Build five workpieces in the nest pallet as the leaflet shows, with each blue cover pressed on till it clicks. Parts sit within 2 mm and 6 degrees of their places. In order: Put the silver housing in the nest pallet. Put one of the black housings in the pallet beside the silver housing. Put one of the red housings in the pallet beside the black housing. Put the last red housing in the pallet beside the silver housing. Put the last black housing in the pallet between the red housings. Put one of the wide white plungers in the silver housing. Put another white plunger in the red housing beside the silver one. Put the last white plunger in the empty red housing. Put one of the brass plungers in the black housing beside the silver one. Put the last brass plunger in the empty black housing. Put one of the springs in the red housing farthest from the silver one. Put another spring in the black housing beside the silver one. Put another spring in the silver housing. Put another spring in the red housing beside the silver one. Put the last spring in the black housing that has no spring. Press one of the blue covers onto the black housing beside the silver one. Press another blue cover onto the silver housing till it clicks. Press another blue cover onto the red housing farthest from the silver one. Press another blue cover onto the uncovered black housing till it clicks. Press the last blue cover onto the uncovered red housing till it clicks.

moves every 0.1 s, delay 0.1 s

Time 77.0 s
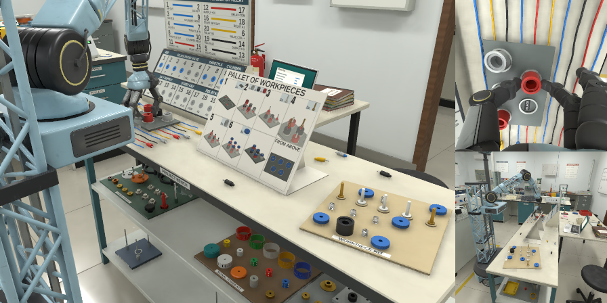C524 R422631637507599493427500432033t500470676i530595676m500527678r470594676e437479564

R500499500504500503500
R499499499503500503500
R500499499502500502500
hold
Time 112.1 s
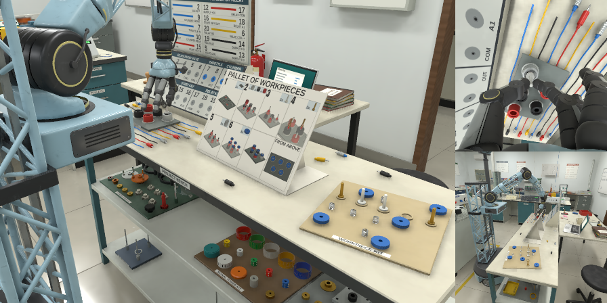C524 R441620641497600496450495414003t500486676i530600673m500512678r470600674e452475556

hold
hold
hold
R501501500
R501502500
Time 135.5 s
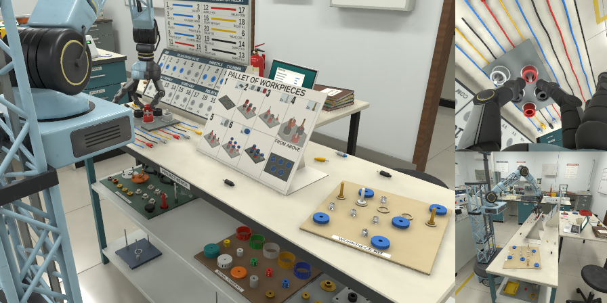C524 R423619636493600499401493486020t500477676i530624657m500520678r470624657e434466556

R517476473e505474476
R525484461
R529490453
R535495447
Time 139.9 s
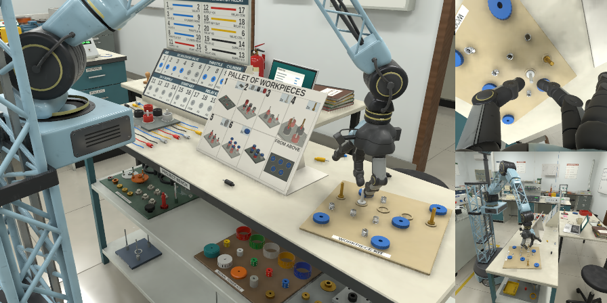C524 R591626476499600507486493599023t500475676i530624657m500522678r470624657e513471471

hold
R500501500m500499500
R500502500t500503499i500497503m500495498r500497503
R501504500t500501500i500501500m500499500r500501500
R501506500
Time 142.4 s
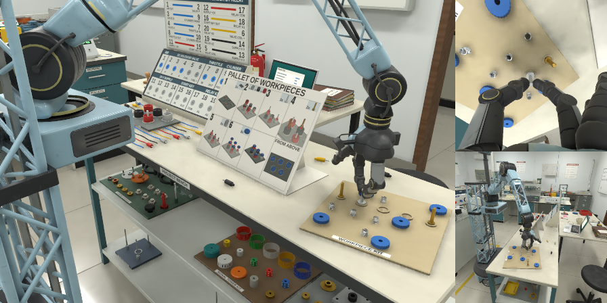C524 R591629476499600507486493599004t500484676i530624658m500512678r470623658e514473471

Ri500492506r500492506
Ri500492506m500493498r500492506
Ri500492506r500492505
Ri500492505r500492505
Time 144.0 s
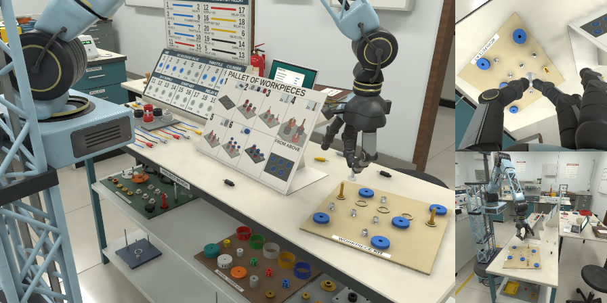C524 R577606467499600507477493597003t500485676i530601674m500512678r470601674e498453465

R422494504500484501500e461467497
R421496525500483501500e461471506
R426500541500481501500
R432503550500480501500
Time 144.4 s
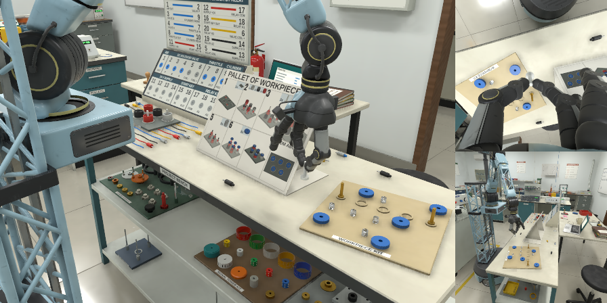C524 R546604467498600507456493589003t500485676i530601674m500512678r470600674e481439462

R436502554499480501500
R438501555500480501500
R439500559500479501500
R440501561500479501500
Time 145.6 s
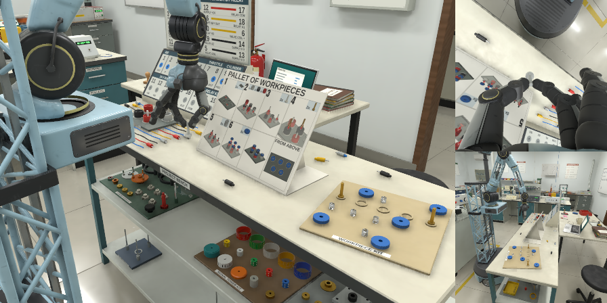C524 R470604541494600501403494524003t500485676i530601674m500512678r470600674e459431490

R461500567501486502500e502515538
R462500570501487501500e501517542
R464500574501489500500e500520545
R467499578501492500500e498523546
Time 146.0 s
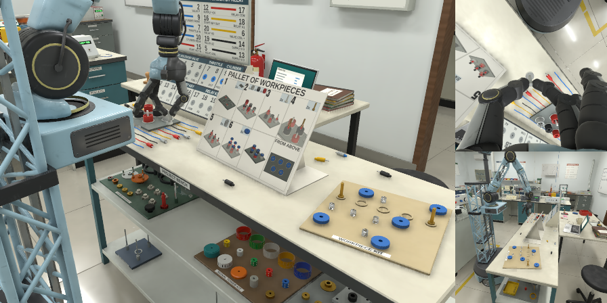C524 R453603569493600500400493503003t500485676i530601674m500512678r470600674e459437506

R469501580501495501500e497527548
R471504580
R474505580
R477503580
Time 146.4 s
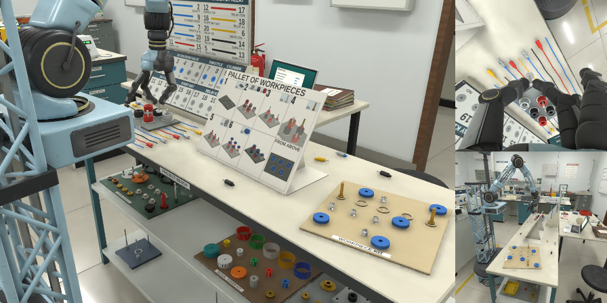C524 R439604602493600499400493495003t500485676i530601674m500512678r470600674e458449527

R477501579
R476502577
R475504573
R478503568
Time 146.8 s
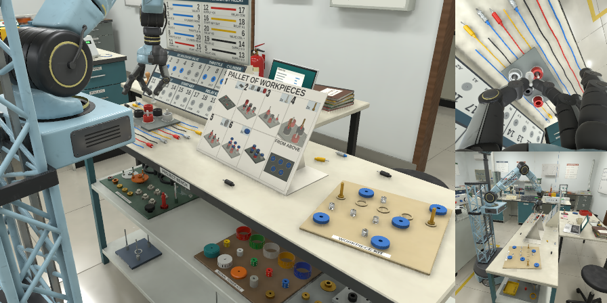C524 R429605635492600499400492495003t500485676i530601674m500512678r470600674e454465547

R481502560
R483502552
R486508542
R490517531
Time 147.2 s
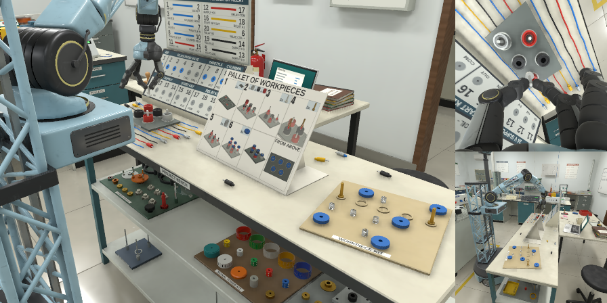C524 R420606661492600498400492495003t500485676i530601674m500512678r470600674e446481562

R494523518
R497523508
R499518502
R500512501
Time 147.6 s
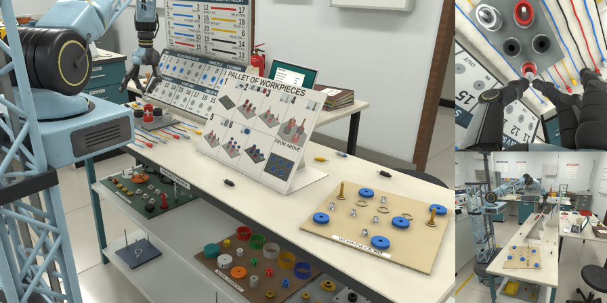C524 R416614670492600499400492495003t500485676i530601674m500512678r470600674e442492570

R501506500
R501502500
hold
hold
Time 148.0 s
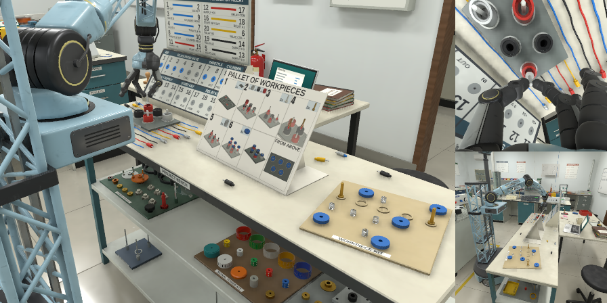C524 R416618670493600500400493495003t500485676i530601674m500511678r470600674e442494570

R500501499
R499502498
R500504498
R500506499
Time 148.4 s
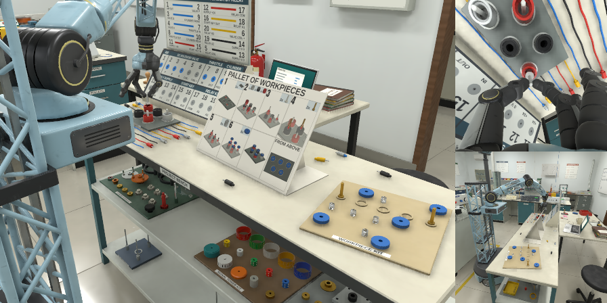C524 R416618670493600500400493495003t500485676i530601674m500511678r470600674e442494570

R500506499
R500505499
hold
hold
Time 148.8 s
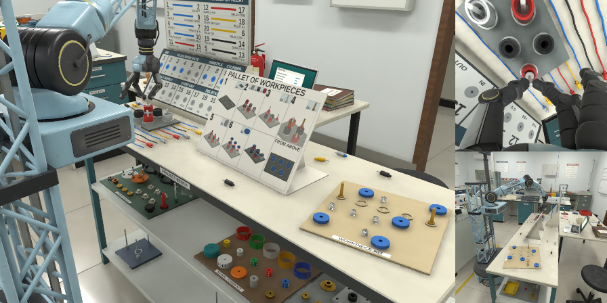C524 R416621670493600500400493495003t500485676i530601674m500511678r470600674e442495571

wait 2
R500500500
R500501500
hold
R500502499
R501503499
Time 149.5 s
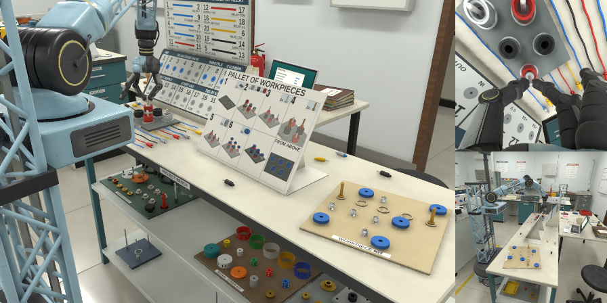C524 R416621670493600500400493495003t500485676i530601674m500511678r470600674e442495571

R501504499
R500504500
R500505500
R500505499
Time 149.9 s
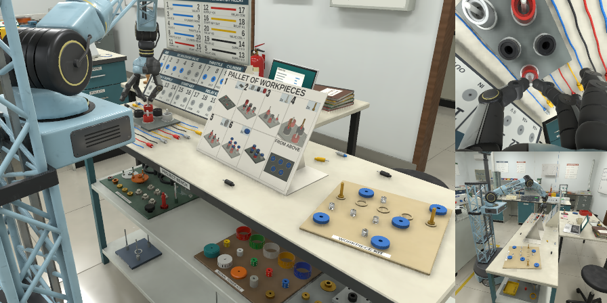C524 R416623669493600500400493495003t500485676i530601674m500511678r470600674e442496571

R501505499
R500504499
R499504500
R499503500
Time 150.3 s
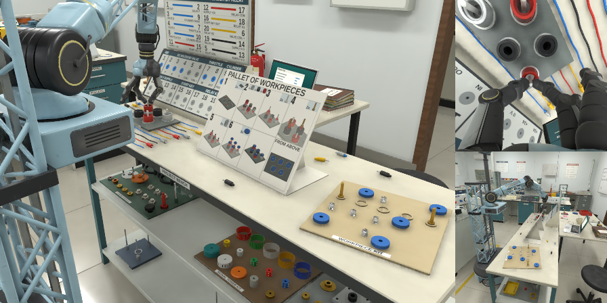C524 R416625669493600500400493495003t500485676i530601674m500511678r470600674e442497572

R500503499
hold
R501501500
R500500500
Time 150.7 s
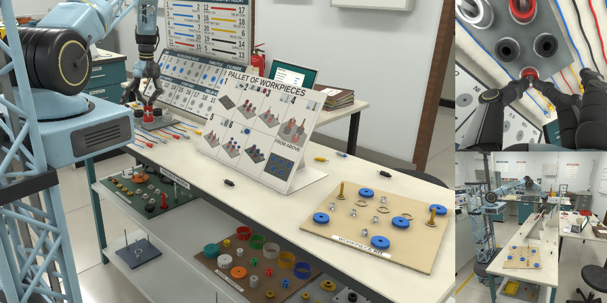C524 R416626669493600500400493495003t500485675i530601674m500512678r470600674e442498572

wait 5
Rt500503499m500496498
Rt500501500m500499500
Rt500499500m500501500
hold
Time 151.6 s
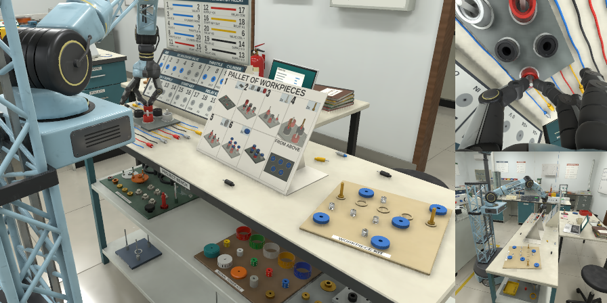C524 R416626669493600500400493495004t500485676i530601674m500513678r470600674e442498572

Rt500498500m500501500
Rt500498500
Rt500495500m500504499
Rt500491500i500511494m500507499r500511493
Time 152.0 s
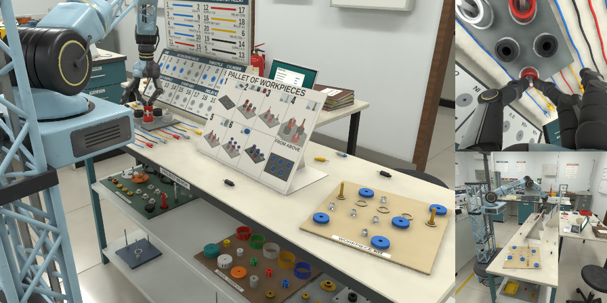C524 R416626669493600500400493495006t500484675i530601674m500514679r470600674e442498572

Rt500490501i500516490r500516490
Rt500491500i500514490m500504500r500519487
Rt500493501i500508494r500514489
Rt500497500i500505496r500509492
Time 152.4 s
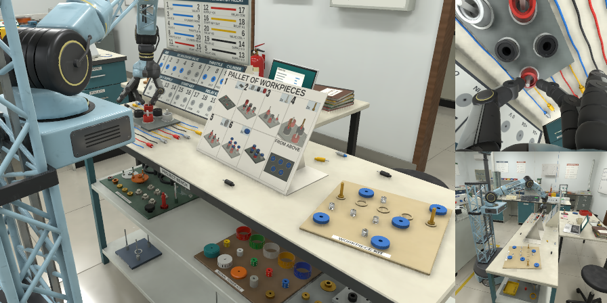C524 R416626669493600500400493495021t500476676i530614666m500520678r470614665e442498572

Rt500503500i500506495r500506495
Ri500505496
Rt500504500i500505496
R501498500
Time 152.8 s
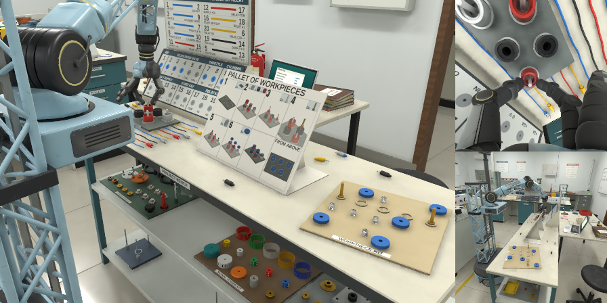C524 R416626669493600500400493495021t500475676i530618663m500520678r470625657e442498572

R501496500i500505496
R500491500t500501500i500504496
R500484500
R501476498i500504497
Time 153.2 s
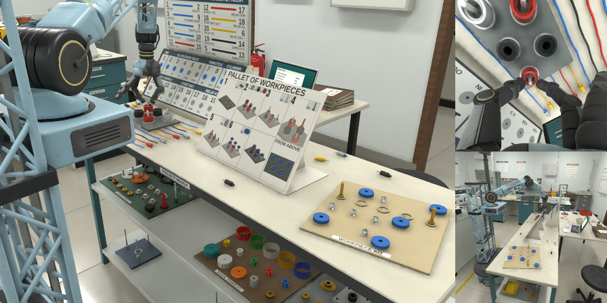C524 R416625669493600500400493495020t500477676i530622660m500520678r470625657e442497571

R502471493i500503497
R506469484i500504496
R514474470i500502498
R522482457i500501499
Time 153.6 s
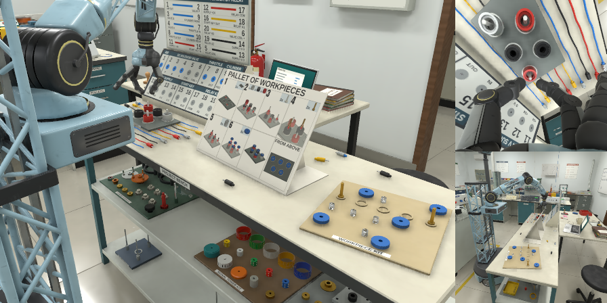C524 R417614666493600500400493495019t500477676i530624658m500520678r470625657e443488567

R526491447
R529497440
R532500431
R535500423m500501500
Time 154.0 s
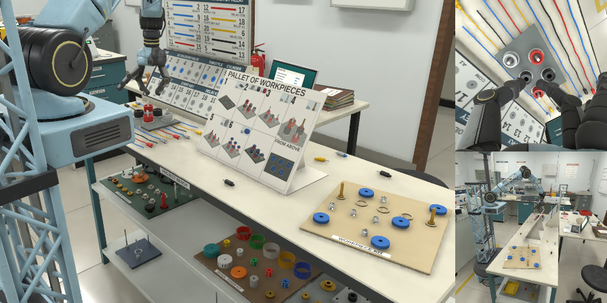C524 R427609645493600501400493495019t500477676i530625657m500520678r470625657e452471553

R538499417
R541499416
R544498416
R545498417498501500500t500499500
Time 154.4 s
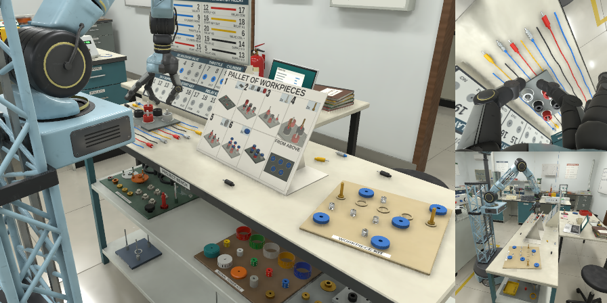C524 R445609608493600501400493495020t500477676i530625657m500521678r470625657e460455533

R544498420499503500500
R545499422499505500500e509477453
R549499422499509500500e494476461
R551499423499512500500e487478467
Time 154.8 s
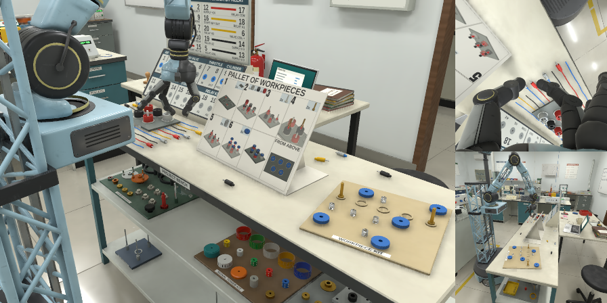C524 R464608574493600501400493500021t500476676i530625657m500521678r470625657e466444512

R551500427499514500500e496485469
R550503429498514500500m500501500e500490474
R553501427499516500500e496491480
R553498425499517500500e495492483
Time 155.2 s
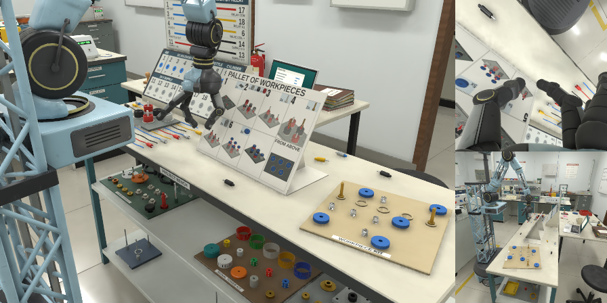C524 R485609543493600502402492520021t500476676i530625657m500521678r470625657e464436498

R553496428499518500500e503495479
R551499433499518500500t500499500m500501500e513500475
R552501435499519499500
R552502434499520499500
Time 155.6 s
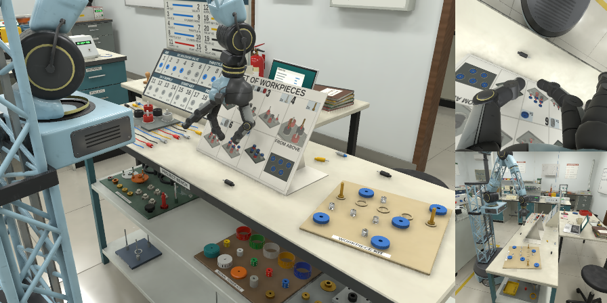C524 R506608514493600505411491545022t500476676i530625657m500522678r470625657e467434487

R556501432499520499500
R560499431499520500500
R563500432499521500500e527513476
R565503435499521500500
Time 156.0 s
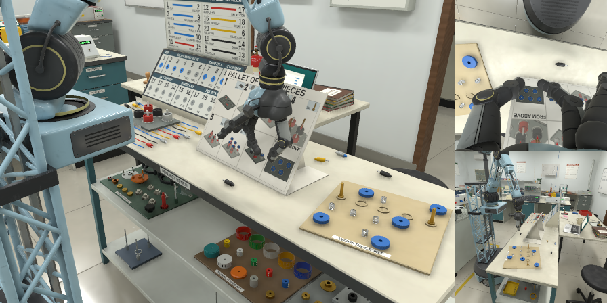C524 R531608485494600506428491569023t500475676i530625657m500523678r470625657e477437473

R569503441499520499500
R573500447499520499500
R578498455499519499500
R583499463499518499500e538535494
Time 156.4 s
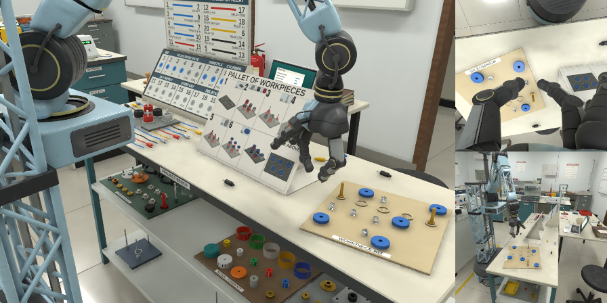C524 R560608461495600507451492587023t500475676i530625657m500523678r470625657e490446464

R584501473499517499500e539540500
R581501487499515499500e538542504
R576502497499514499500e535544505
R572504501500512498500e533546505
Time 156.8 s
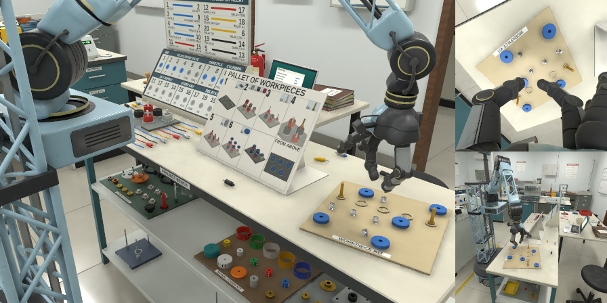C524 R594608451496600507473492596023t500475676i530625657m500523678r470625657e507463462

R566507502500510498500
R559507503500507498500
R545515503
R529526502
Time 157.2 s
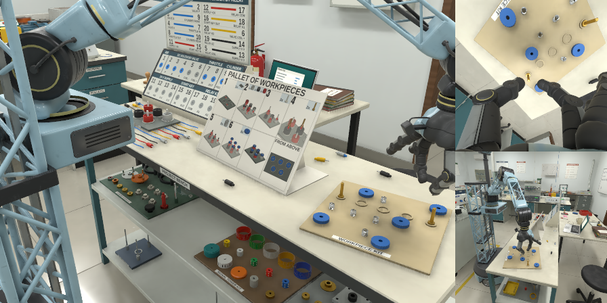C524 R620611451498600508486492599023t500475676i530625657m500523678r470625657e520483463

R514533502
R505530503500500499500
R500523503
R499515502
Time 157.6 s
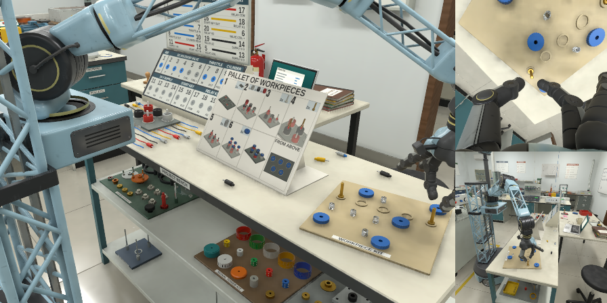C524 R626623451498600507487492599023t500475676i530625657m500523678r470625657e527497462

R499508501
R499502500
R499500500
hold
